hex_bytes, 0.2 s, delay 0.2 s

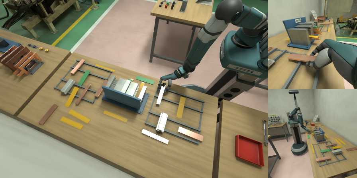R 197 803 454, -28 70 -66, -93 -2 37, 9, tips 14 28 124, 16 62 125, 6 44 69. Base. Camera 842, -1 87 50, 100 1 0

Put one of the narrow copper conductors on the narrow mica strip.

99B90B7237D77E27D8FFF8008008008008008008008027EC800800800
